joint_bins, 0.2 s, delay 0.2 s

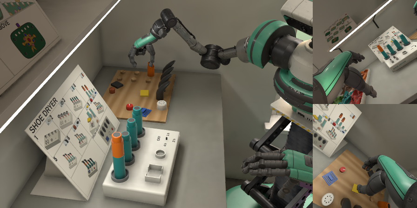R joints 23 56 27 111 41 -103 28, 460 -521 209, 1 0 -100, 83 -56 0, 52, tips 15 13 124, 24 80 125, 6 80 126, -10 40 66, -21 39 60. L joints 32 47 7 109 94 -63 -31, 553 245 251, 41 -46 -79, -52 59 -62, 96, tips 15 12 123, 21 -106 124, 4 -106 125, -13 -107 122, -28 -104 102. Torso joints 191. Base. Camera 1053 578 806, -43 -72 -54, -86 51 1

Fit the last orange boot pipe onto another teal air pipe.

114 121 153 125 121 130 114 139 128 128 128 128 128 128 128 128 128 128 128 128 128 128 128 128 128 128 128 128 128 128 255 128 128 128 128 128 128 128 128 128 128 128 128 128 128 128 128 128 128 128
